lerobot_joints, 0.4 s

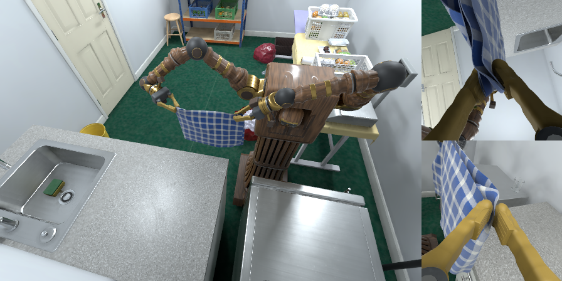R joints 170 43 -67 81 -130 114 -136, 284 -545 1193, 49 85 -17, 87 -50 0, 2. L joints 144 -4 72 99 159 17 161, 290 -260 1199, 0 -79 -62, 100 0 0, 4. Torso joints 399. Camera 876 -213 1796, -58 -17 -79, -23 97 -4
{"right_j1.pos": 170.4, "right_j2.pos": 43.2, "right_j3.pos": -66.5, "right_j4.pos": 81.4, "right_j5.pos": -130.2, "right_j6.pos": 114.1, "right_j7.pos": -136.0, "right_grip.pos": 2, "left_j1.pos": 143.6, "left_j2.pos": -4.3, "left_j3.pos": 72.2, "left_j4.pos": 99.1, "left_j5.pos": 159.0, "left_j6.pos": 17.4, "left_j7.pos": 161.0, "left_grip.pos": 4, "t1.pos": 398.7}

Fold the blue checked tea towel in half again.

{"right_j1.pos": 170.3, "right_j2.pos": 43.3, "right_j3.pos": -66.4, "right_j4.pos": 81.3, "right_j5.pos": -130.2, "right_j6.pos": 113.9, "right_j7.pos": -136.0, "right_grip.pos": 0, "left_j1.pos": 143.5, "left_j2.pos": -4.3, "left_j3.pos": 71.9, "left_j4.pos": 99.3, "left_j5.pos": 159.5, "left_j6.pos": 17.1, "left_j7.pos": 160.3, "left_grip.pos": 5, "t1.pos": 357.3}
